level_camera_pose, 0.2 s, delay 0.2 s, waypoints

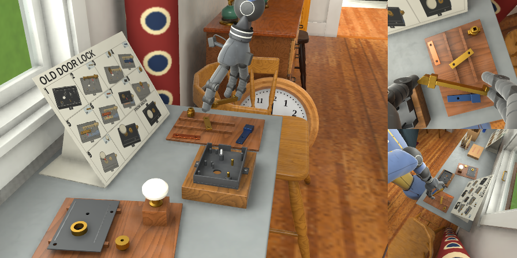R 77 458 1033, -23 97 3, 57 11 81, 121, tips 0 -74 177, 15 64 179, -15 76 177. Base. Camera 580, 0 47 88, 100 0 0
R519615508477597503557511581121t500500500i500500500m500500500 B500500500

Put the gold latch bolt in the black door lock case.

R517611496469595500591529529107t500508501m500487502 B500500499
